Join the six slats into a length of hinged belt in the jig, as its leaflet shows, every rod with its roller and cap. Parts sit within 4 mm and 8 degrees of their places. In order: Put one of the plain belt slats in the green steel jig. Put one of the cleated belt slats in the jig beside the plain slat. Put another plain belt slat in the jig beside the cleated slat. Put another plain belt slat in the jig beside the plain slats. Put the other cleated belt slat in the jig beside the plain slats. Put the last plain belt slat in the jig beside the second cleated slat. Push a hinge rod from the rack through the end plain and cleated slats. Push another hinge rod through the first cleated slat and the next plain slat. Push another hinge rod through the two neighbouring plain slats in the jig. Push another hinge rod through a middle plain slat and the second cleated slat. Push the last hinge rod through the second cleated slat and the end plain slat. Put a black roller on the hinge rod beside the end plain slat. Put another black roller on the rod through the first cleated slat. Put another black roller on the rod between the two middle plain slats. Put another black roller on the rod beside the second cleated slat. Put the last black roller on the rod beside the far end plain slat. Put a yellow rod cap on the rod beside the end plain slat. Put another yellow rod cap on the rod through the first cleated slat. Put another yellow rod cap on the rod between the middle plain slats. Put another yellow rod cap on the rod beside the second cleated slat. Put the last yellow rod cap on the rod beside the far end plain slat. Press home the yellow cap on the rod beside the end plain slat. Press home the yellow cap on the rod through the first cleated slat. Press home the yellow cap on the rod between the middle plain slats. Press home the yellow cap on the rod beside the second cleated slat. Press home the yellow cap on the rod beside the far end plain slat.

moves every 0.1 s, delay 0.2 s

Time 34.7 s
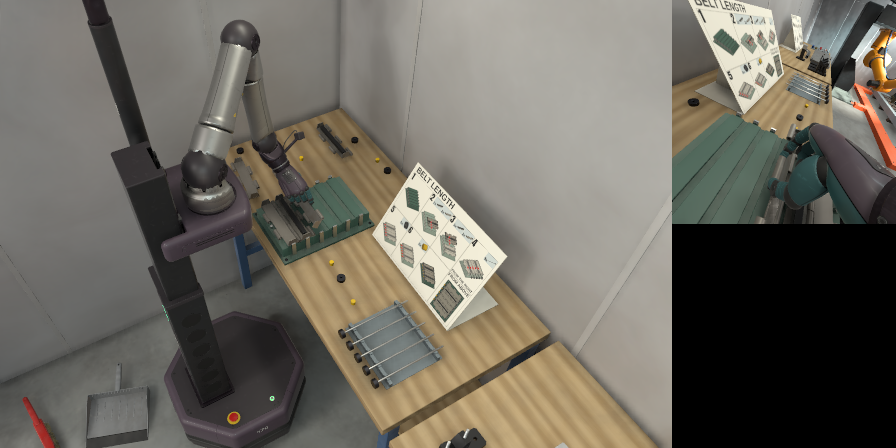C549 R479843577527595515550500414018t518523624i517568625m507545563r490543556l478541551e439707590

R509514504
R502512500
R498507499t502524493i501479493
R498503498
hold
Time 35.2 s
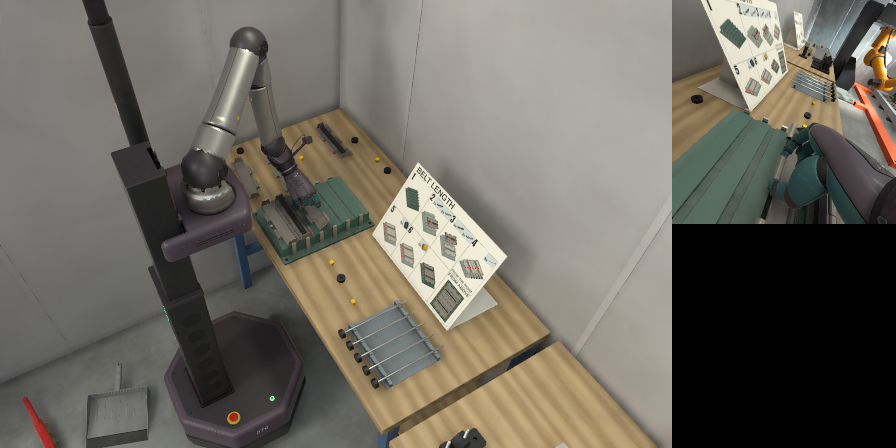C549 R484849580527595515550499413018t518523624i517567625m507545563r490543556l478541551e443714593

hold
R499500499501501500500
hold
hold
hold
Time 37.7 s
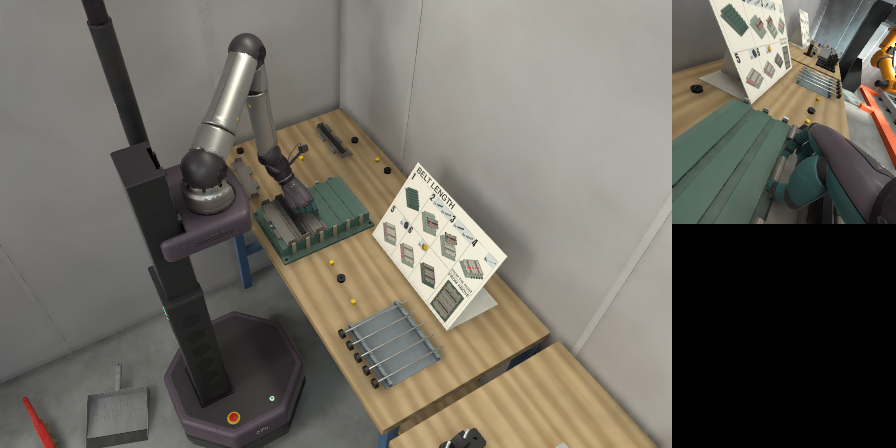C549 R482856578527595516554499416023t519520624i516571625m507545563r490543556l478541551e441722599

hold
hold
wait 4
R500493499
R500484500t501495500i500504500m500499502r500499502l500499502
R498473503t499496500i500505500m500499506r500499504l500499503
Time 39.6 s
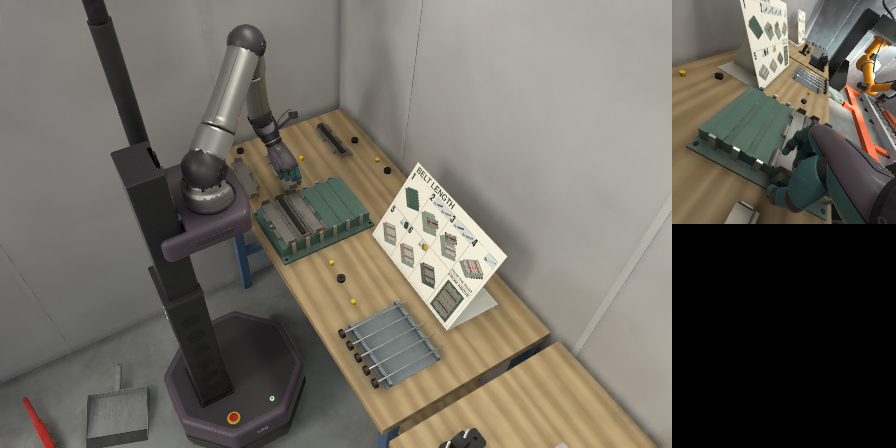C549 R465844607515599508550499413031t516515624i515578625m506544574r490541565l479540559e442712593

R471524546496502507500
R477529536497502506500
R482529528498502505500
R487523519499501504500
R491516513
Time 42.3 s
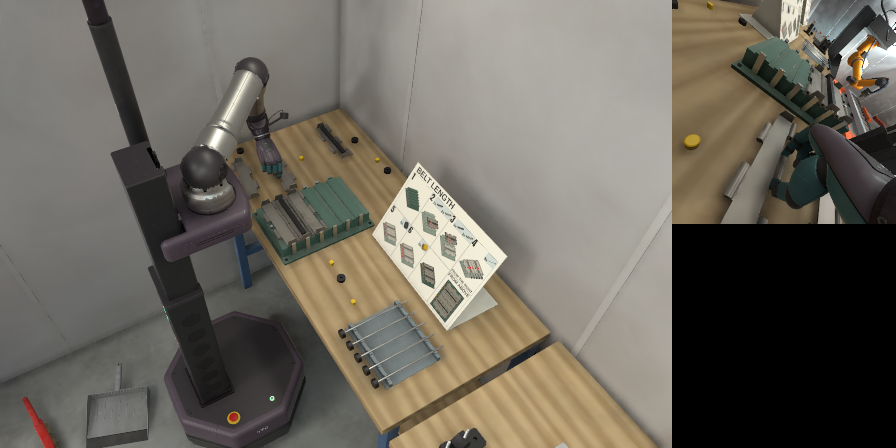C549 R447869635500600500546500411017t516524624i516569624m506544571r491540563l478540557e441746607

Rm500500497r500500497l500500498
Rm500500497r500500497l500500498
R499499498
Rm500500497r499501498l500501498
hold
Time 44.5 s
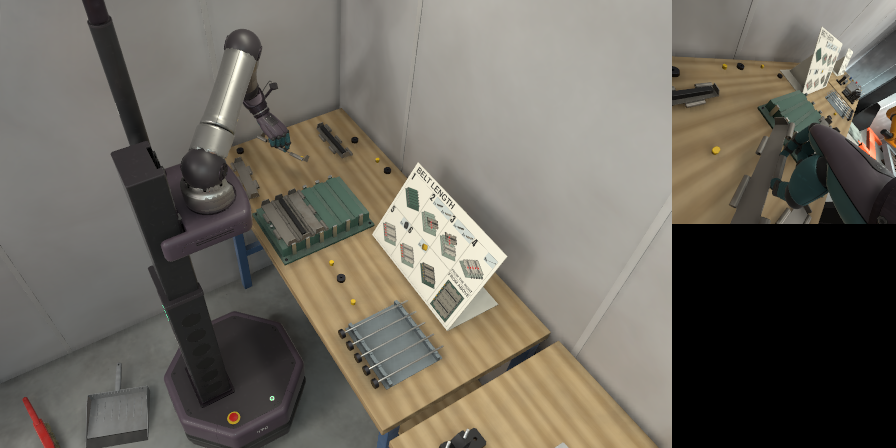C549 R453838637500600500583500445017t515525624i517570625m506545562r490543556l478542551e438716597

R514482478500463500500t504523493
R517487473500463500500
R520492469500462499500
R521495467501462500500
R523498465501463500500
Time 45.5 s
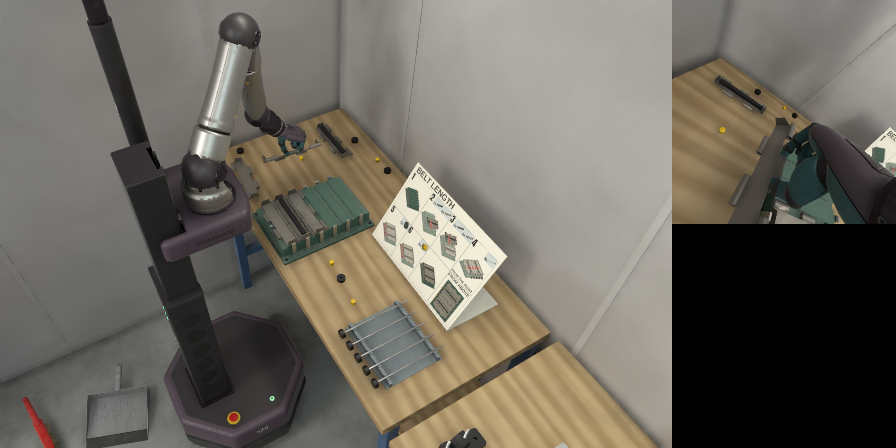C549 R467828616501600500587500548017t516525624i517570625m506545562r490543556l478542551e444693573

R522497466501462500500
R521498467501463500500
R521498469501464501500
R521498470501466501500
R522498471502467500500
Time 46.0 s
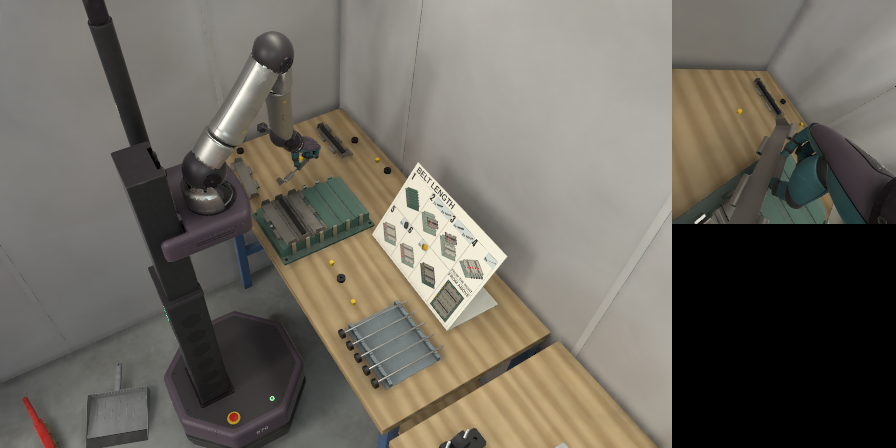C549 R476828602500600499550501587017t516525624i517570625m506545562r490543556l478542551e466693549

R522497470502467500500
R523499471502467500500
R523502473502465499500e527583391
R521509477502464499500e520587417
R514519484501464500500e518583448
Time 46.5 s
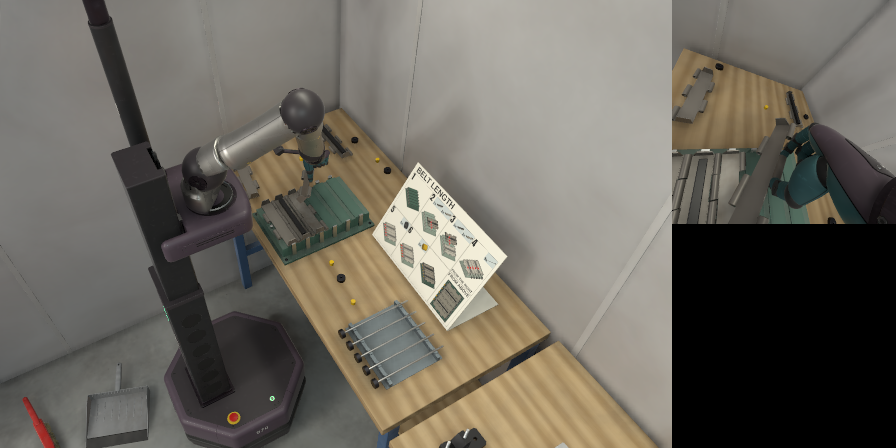C549 R483829590499600499503501600017t516525624i517570625m506545562r490543556l478542551e484708507

R508528491501467500500
R503533496500476501500
R504532500500485500500
R509526505
R514520509500497500500
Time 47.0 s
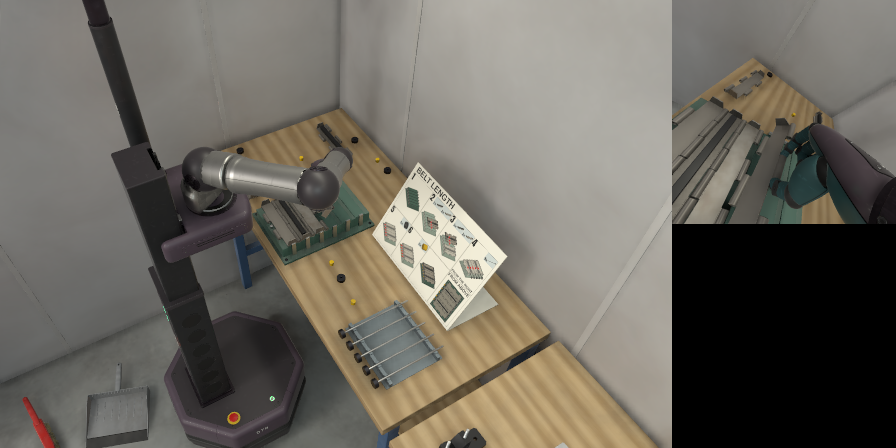C549 R490837583501600500456500590017t516525624i517570625m506545562r490543556l478542551e491740485

R516516510
R512515507
R505512503
R500509500
R497505499
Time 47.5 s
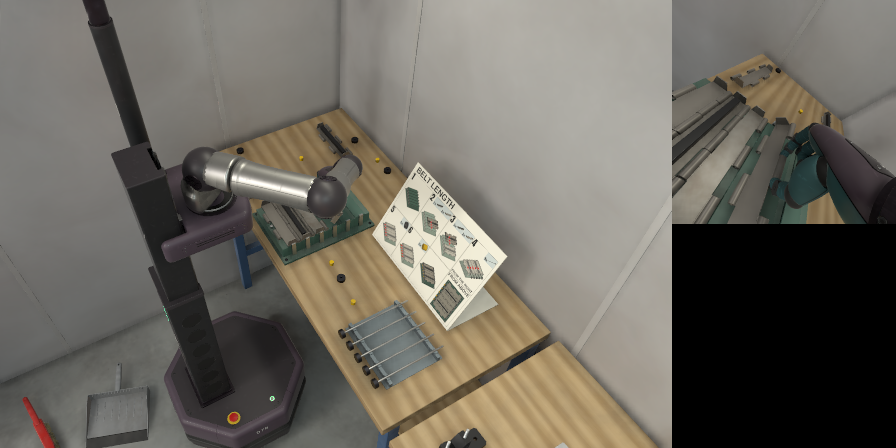C549 R495847586500600500450500587017t516525624i517569625m506545562r490543556l478542551e495750489

hold
hold
Rt501521494i502480494
R499500499499500499500t501523493i502478493
Rt501522494i502479494
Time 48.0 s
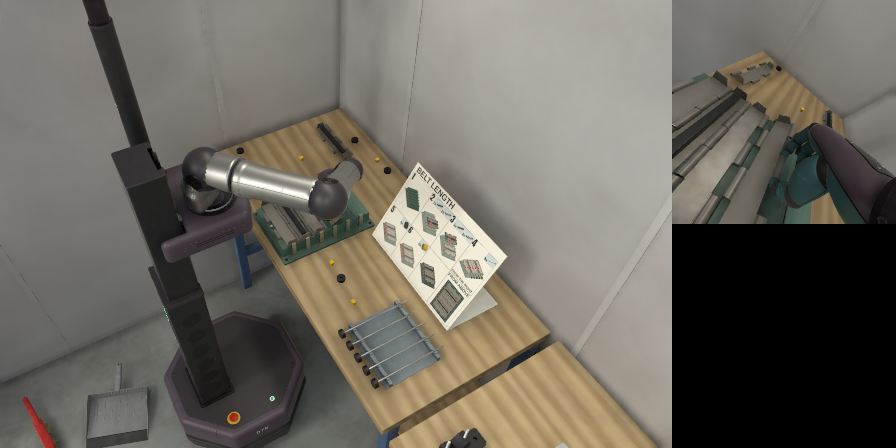C549 R495849586500600501450499587017t517525624i516569625m506545562r490543556l478542551e496752490

Rt500514497i501487497
R499499500t500509498i501491498
hold
Ri501491498
hold
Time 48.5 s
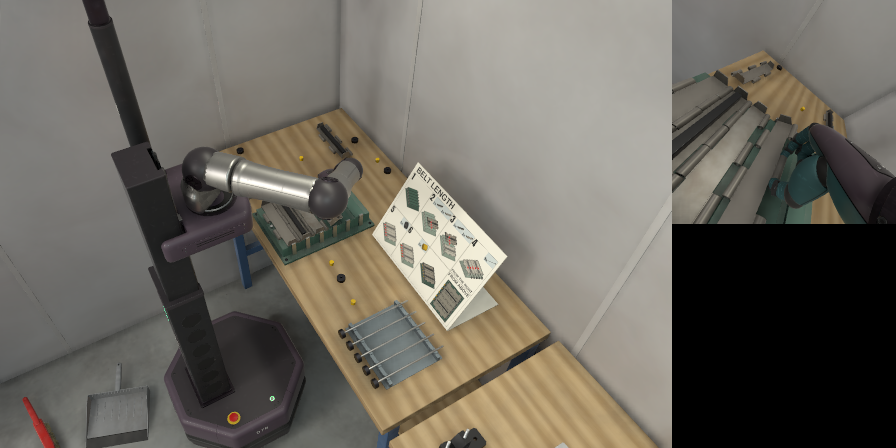C549 R495850586500600500450500587018t517524624i515570625m506545562r490543556l478542551e496752490

hold
hold
hold
R499499501t499510498
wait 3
R498499500500498500500
R497500499500497500500
R495502498500496500500
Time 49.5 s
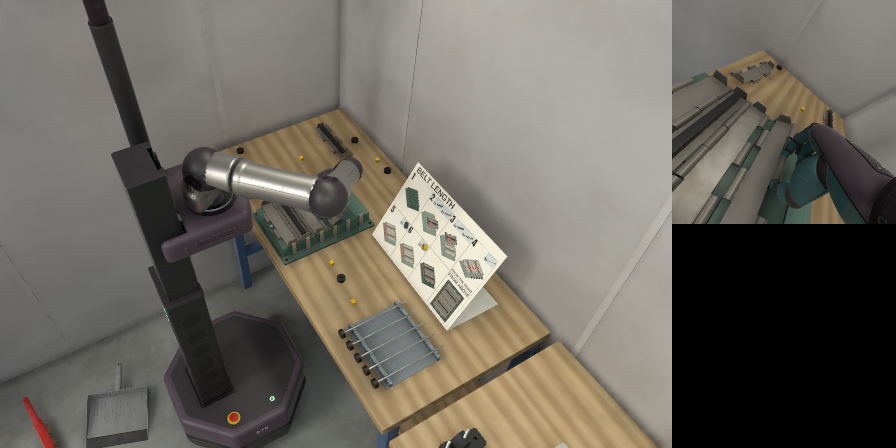C549 R495850586500600500450500587018t516523624i515570625m506545562r490543556l478542551e496751490

R493504496
R494507496
R495510497t500512498i502490498
R498512499t500510498i501491498
R501512501t500508499i501493499
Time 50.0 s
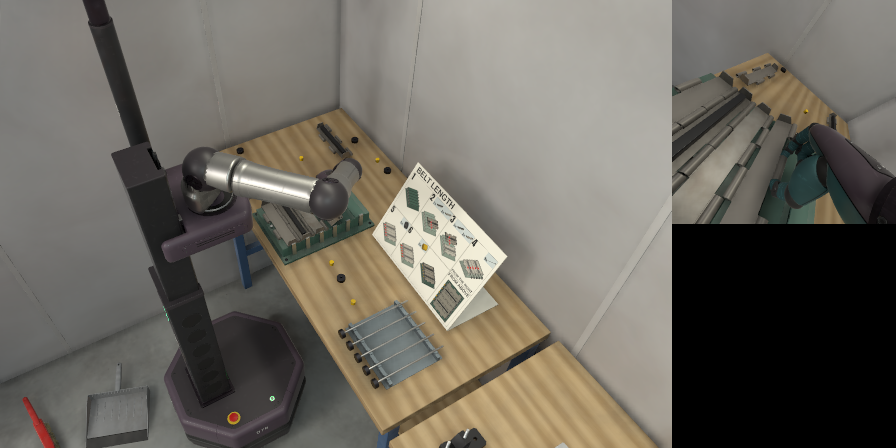C549 R493851585500600500447500585018t515523624i515570625m506545562r490543556l478542551e496753490

R501510501t500502500i500498500
R501507500t500499500i500501500
Rt500497500i500503500
Ri500503500
Rt500498500
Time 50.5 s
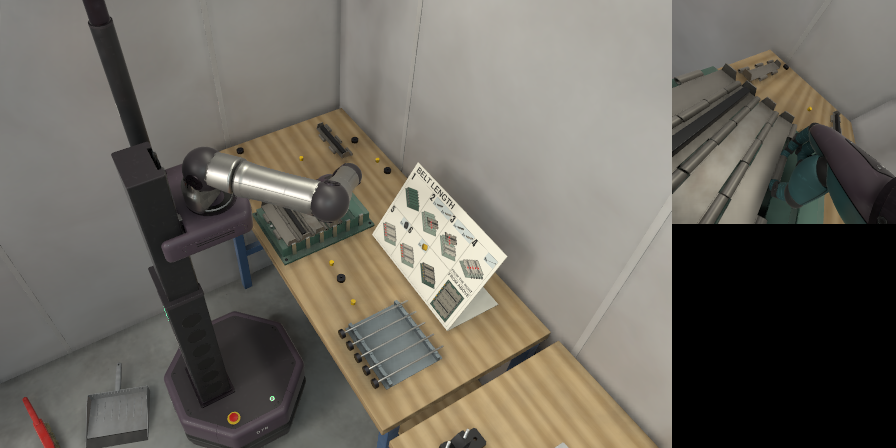C549 R494856585500600500447500585020t516522625i515571625m506545562r490543556l478542551e497756491

hold
R499500500
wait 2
R499492500
R499483501t500496500i500503500m500500502r500499501l500499501
R500472507500500499500i500504500m500499506r500497503e498484498
R501468516501500498500m500498507r500498506l501498505e501483507
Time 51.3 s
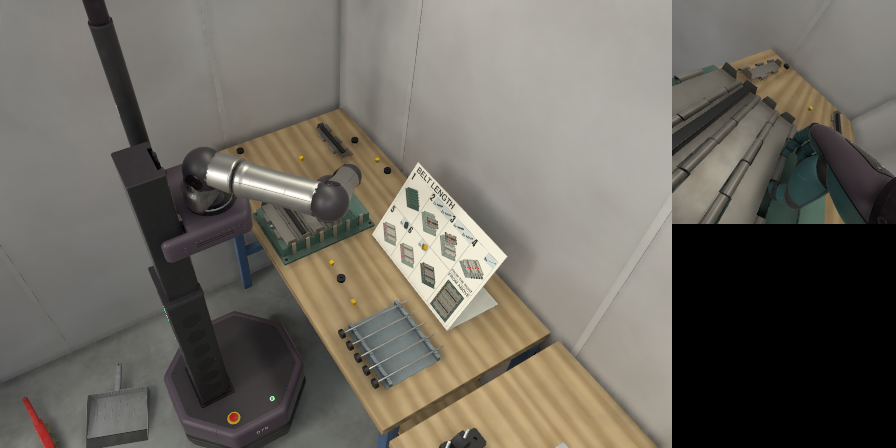C549 R494856585500600500447500585024t516520625i515574625m506545562r490543556l478542551e497756491

R502472535502500497500m500499508l500499503
R504480553503500496500t500499500i500501500m500500506r500500503l500499503
R505489568503501495500t499499500r500500502l500499504
R506494574503501495500m500500502r500500502l501499504
R506496576504501494500m500500501
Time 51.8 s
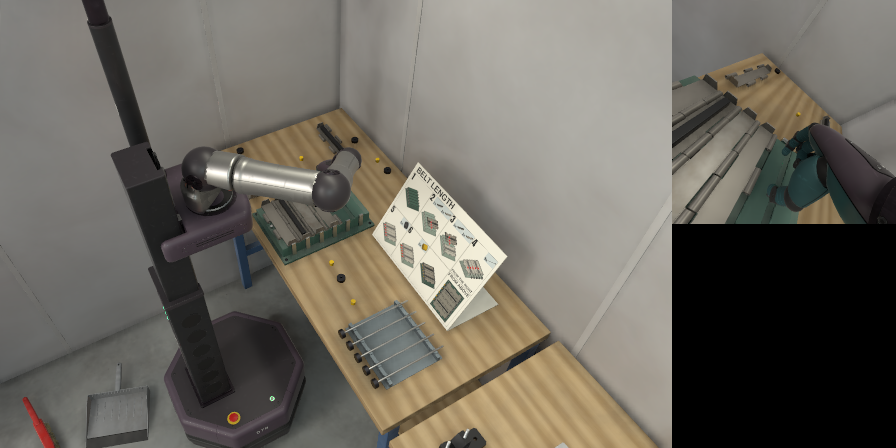C549 R495845595503600502447500585029t516516625i515578625m506543572r490540562l478540555e498749497

R505498576504501494500r500500502l501500502
R506499576504501494500r500500502
R506499576504501494500r500500502e499511565
R506499577504501493500e495514564
R506500576505501493500e491516564
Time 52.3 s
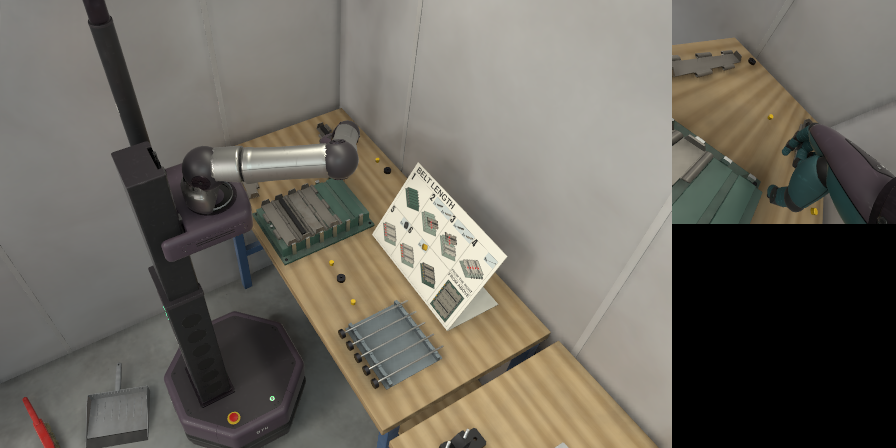C549 R498844626511599506448501585030t515515625i515578625m506543574r490540565l479539559e503750524

R506504575505501493500e487519564
R506510572505501494500
R506518566504501494500
R505525559504501494500
R505528549503501494500
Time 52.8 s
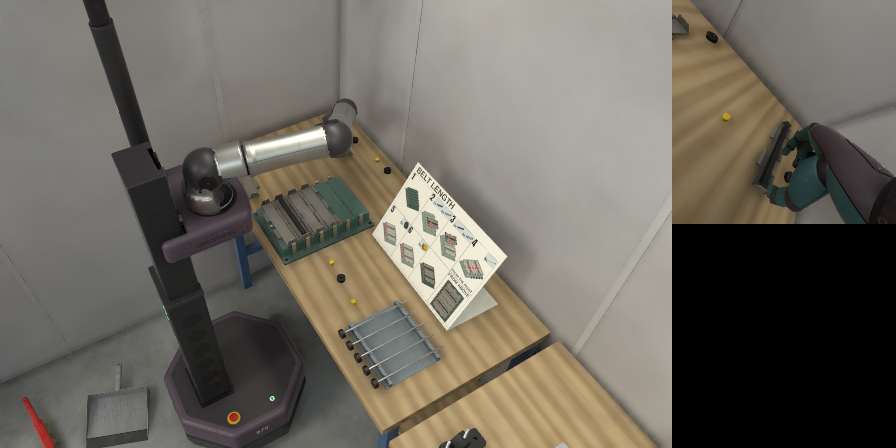C549 R502845659519598511449500586030t515515625i515578625m506543574r490540566l479539560e499756551

R504527539503500495500
R503521528
R502515518502500497500
R501508509
R501504503
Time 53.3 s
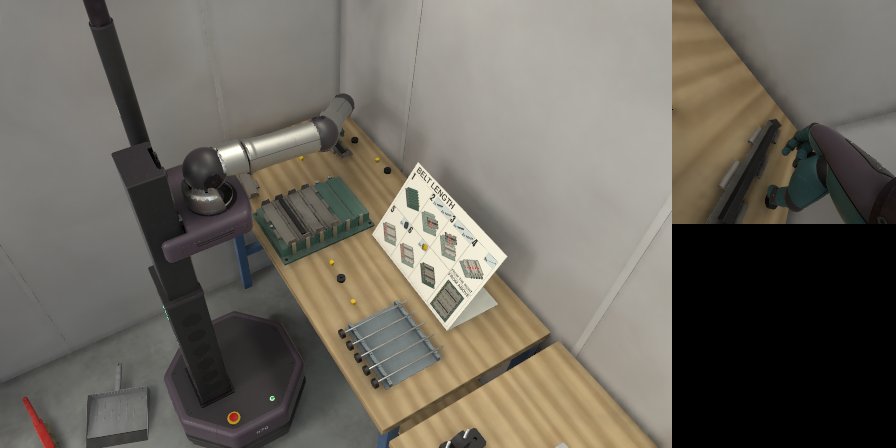C549 R504855680526596514450500586030t515515625i515578625m506543574r490540566l479539560e490770570

hold
hold
R499499499
hold
hold
hold
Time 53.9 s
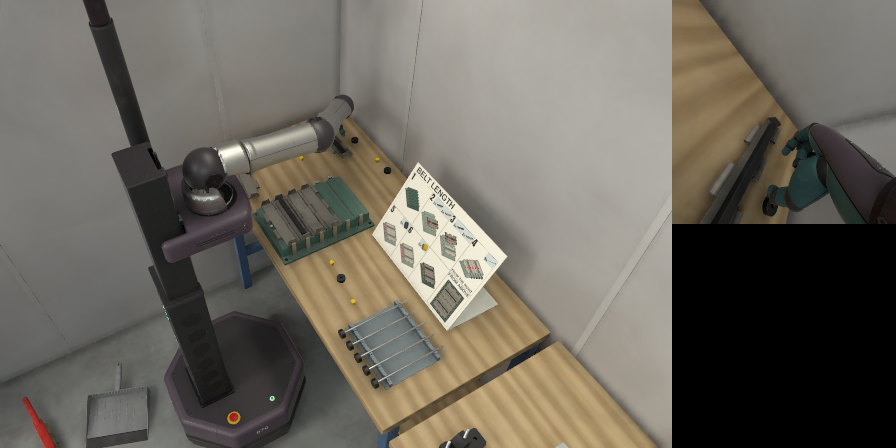C549 R504857683527595515450500587030t515515625i515578625m506543574r490540566l479539560e488773573

hold
R500498497
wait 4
R500502499
R500506499
R500514499
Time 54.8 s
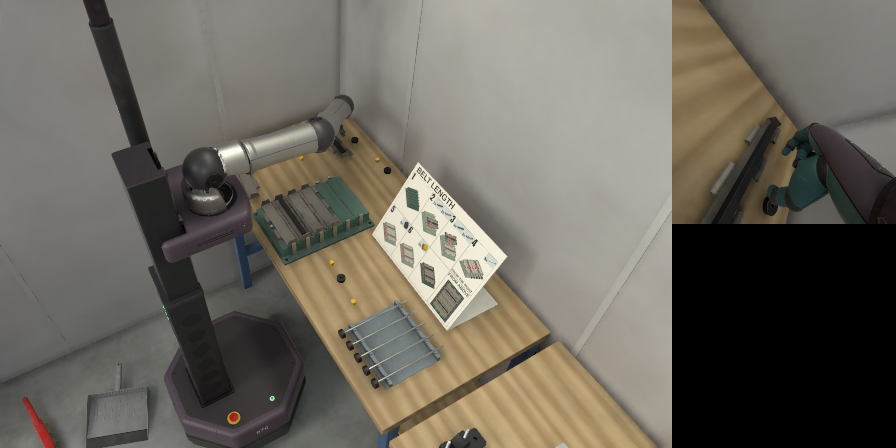C549 R504857682527595515450500587030t515515625i515578625m506543574r490540566l479539560e488773573

R501519499
R501522499
R500521499
R500517499
R500512498t500506500i500494500
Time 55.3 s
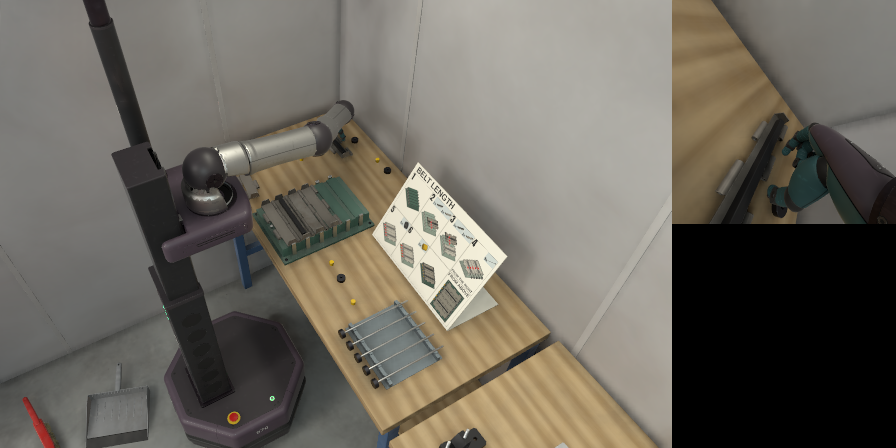C549 R505864683527595515450500587030t515515625i515578625m506543574r490540566l479539560e487777574

R498507498t500512500i500488500
R497502497t500512500i500488500
Rt500502499i500498499
Rt502512497i502488497m500500498r500500498l500501498
Rt503523493i503477493m500500497r500500497l500500497
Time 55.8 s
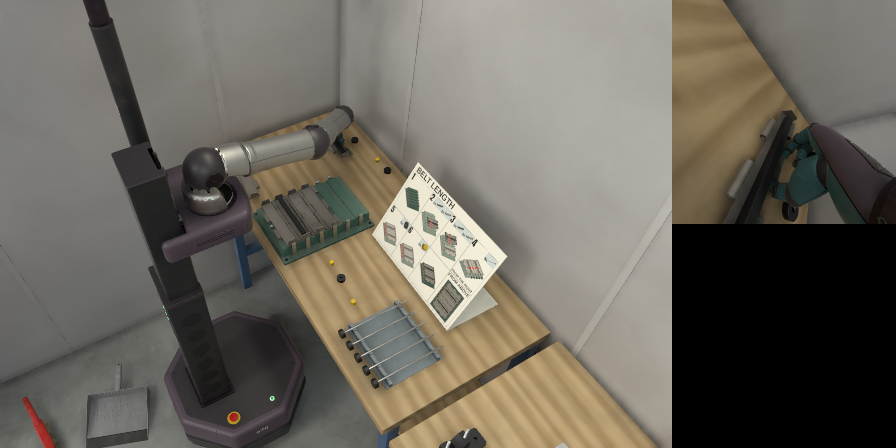C549 R505868683527595515450500587020t514522625i515572626m506543574r490540566l479539560e485781575

Rt503521494i503479494m500500497l501500497
Rt502517496i502483496m500500497r500500497l501501497
Rt501512497i502488497m500500497r500500497l501501497
R498496498m500500497
R496490497i501487497m500500497r500501497l500500498
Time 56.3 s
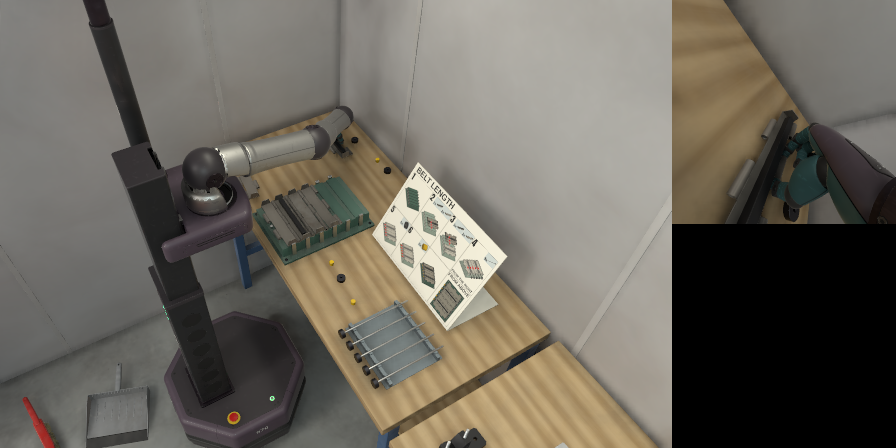C549 R504869682527595516450500587017t515524624i516570625m506544570r490540562l479540556e485781575

R493480495m500500497l500500498
R490468493t500515497i501486497m500500497r500501497l500500498e513475489
R488459492t501518496i502483496m500500497l500501498e514466487
R489451492t501521494i503480494m500501498r500501498e513459488
R491444491t502524493i504477493m500501498l500501499
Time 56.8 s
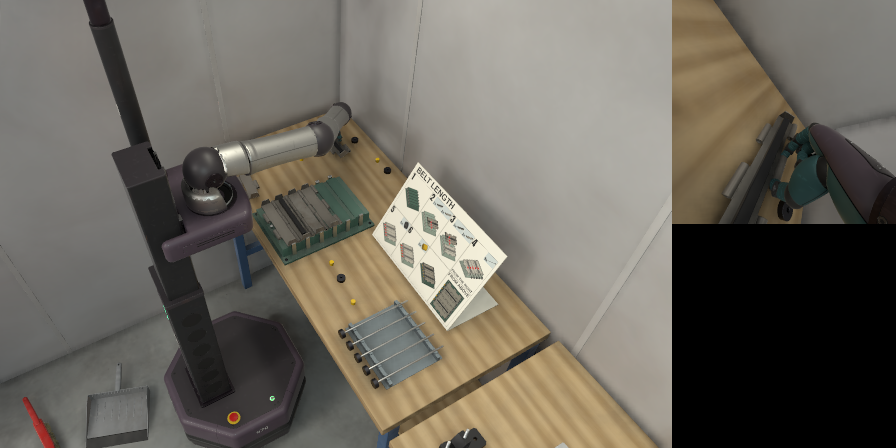C549 R502862681527595515450500587017t515524624i515570625m506544565r490541558l479540553e488776572

R494437491t502527491i504474491r500501499l500501499
R495435487t502529490i504471490m500501499r500501499
R498437480500500501500
R498450467r499501499
R499464452
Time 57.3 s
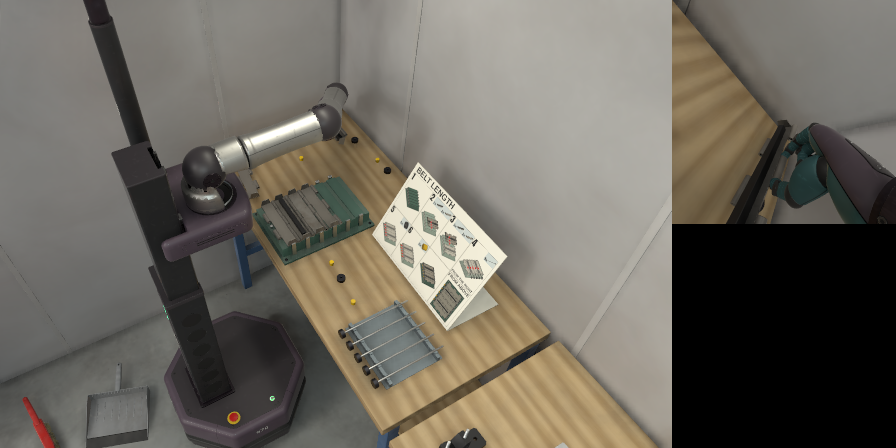C549 R499839678528595516450500587017t516525624i514569625m506545563r490542556l478542551e493757567

R499479439
R499489430e513473442
R498495425e511478438
R498498422
R498498422
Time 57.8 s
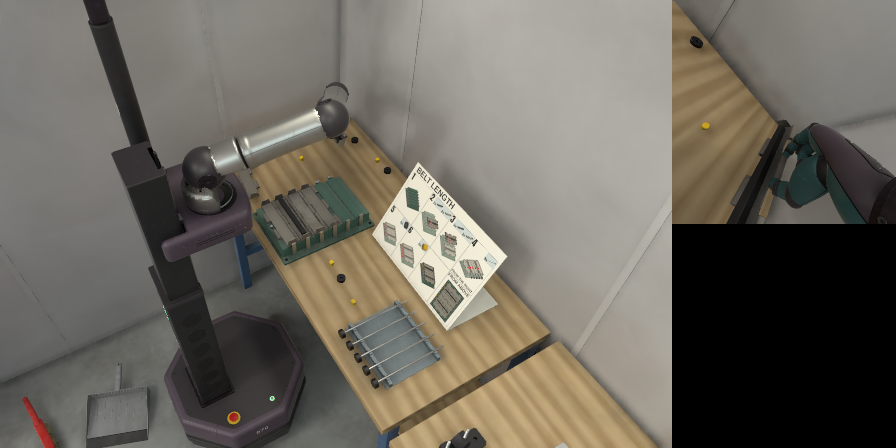C549 R499828656527595516450500587017t516525624i514569625m506545563r489543556l478542551e497739549

R498498422
R498499422
R498499422
R498498423
R498498423
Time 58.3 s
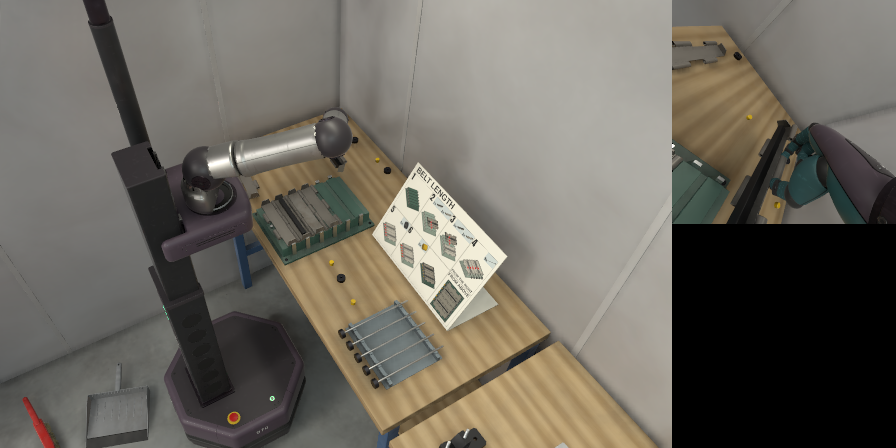C549 R498828624527595516450500587017t516525624i514569625m506545563r489543556l478542551e498731521

R498502426e481511426
R498510432e480518432
R498522447t501529490i505472489e486524451
R499535467e496527474
R501539486e505527494
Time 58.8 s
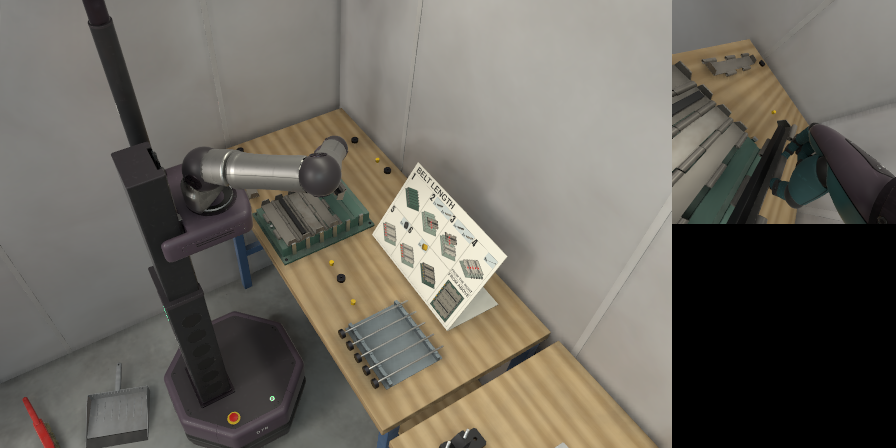C549 R497830593527595516450500587017t516525624i514569625m506545563r489543556l478542551e492733490

R506533499e509525505
R512522507e510522510
R519513511e509520509
R520511512e509520511
R517512510e507519508
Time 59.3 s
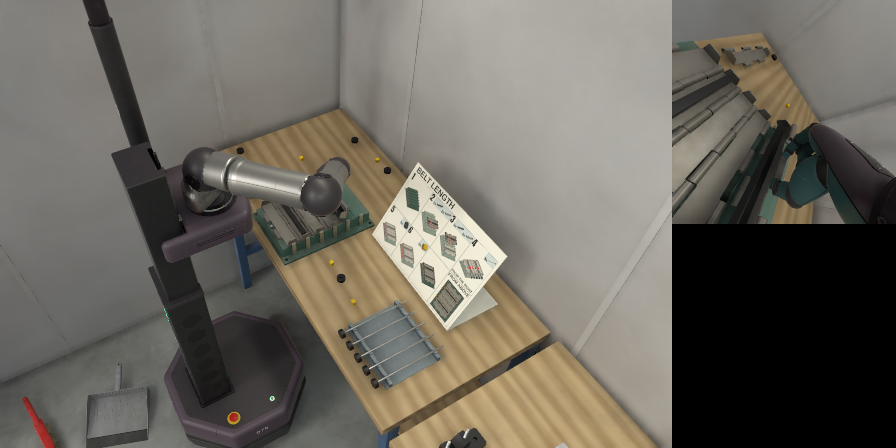C549 R500843589527595516450500587017t515525624i515569625m506545563r489543556l478542551e492744485

R510513505e505515506
R502512501e503510504
R497510498e502505503
Re501501502
hold
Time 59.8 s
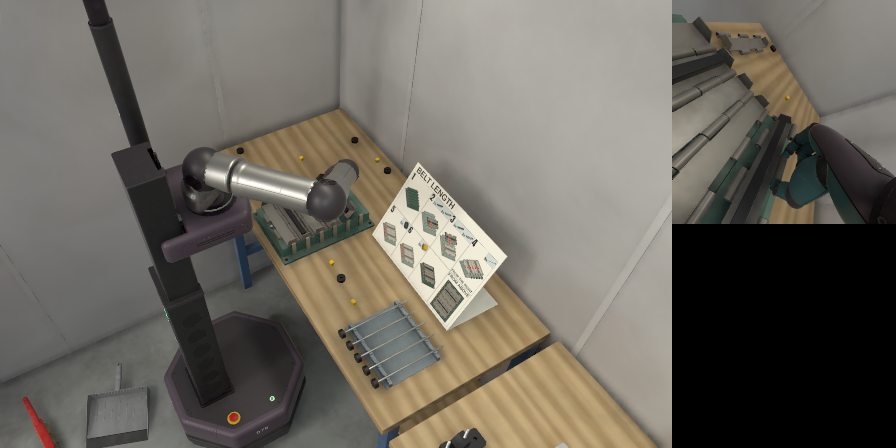C549 R506848592526595516450500587017t514524624i515568625m506545563r489543556l478542551e495751488

hold
hold
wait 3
R497501498
R495502497
R492504495
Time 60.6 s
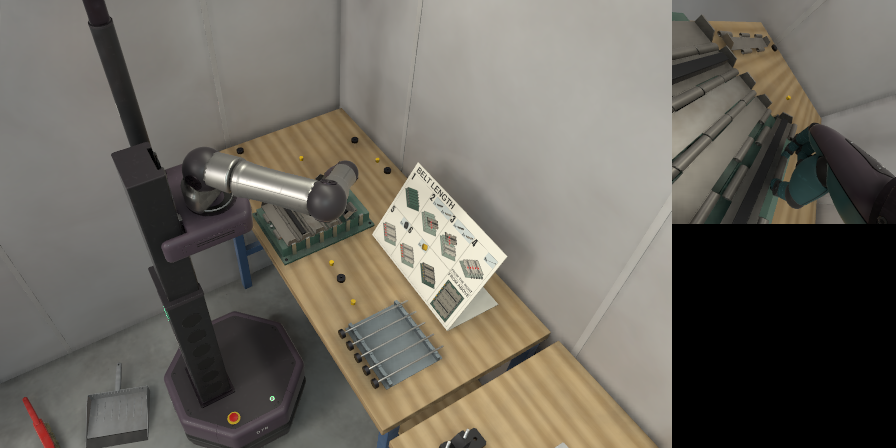C549 R505849592526595516450500587017t514524624i515568625m506545563r489543556l478542551e495752488

R492506495
R493509496
R494512497
R494514497
R494516497t504522493i504478493
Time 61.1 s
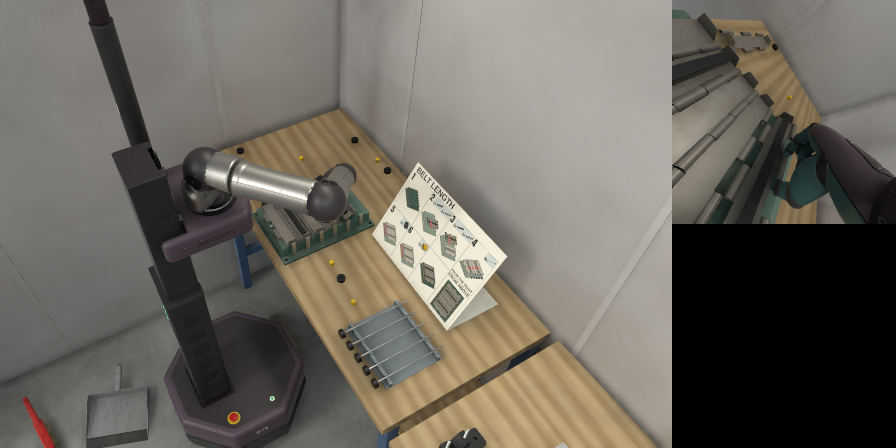C549 R505851591527595516451499587017t513525624i514569625m506545563r489543556l478542551e495752487

R493514497t501508499i501492499
Rt501499500i500501500
R492505497t501497500i500502500
Rt502496500i500503500
Rt504494500i501503500m500499505r500498504l501498502
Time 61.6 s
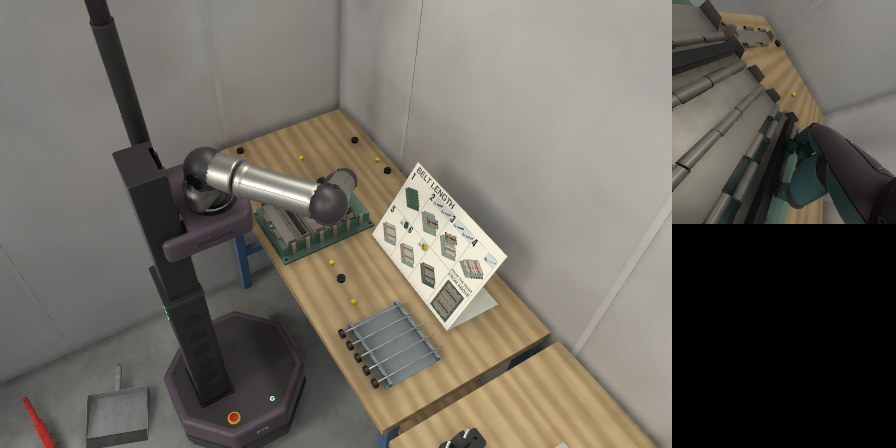C549 R505855591527595516451499587021t511523624i514573625m506545563r489543556l478542551e496755488

R493502497499498501500t505494500i501504500m500498507r500499503l500499503
Rt506495501i502505500m500498507r500498507l501498506
Rt506496501m500500506r500499504l500499504
Rt507497501i502504500m500500505
R494501498t508497500i503503500m500500502r500500502l500500502
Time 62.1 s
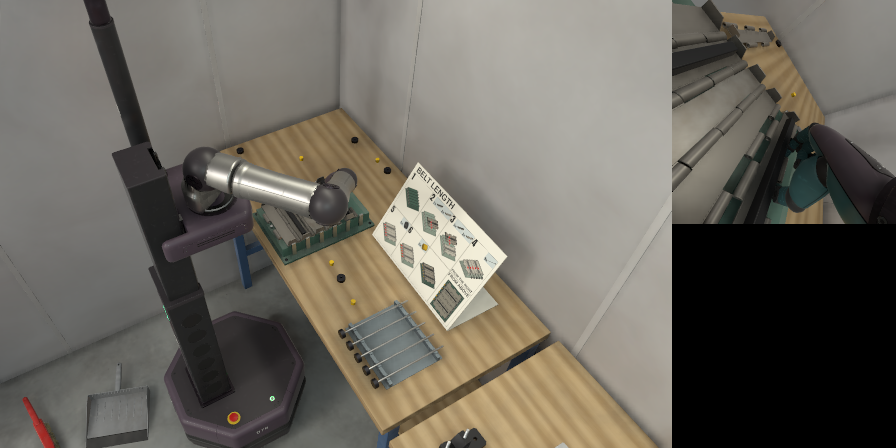C549 R505855591527595516451499587026t511518624i514576625m506543570r490541561l478540555e496755488

R495501499m500500502
R497500500t507499501r500500504l501500503
R499499501499500500500t504507500i502494500r500500502l501500501
R501499502t503516498i502485498m500500497r500500499l501500498
R502499502t504524495i503477496r500500497
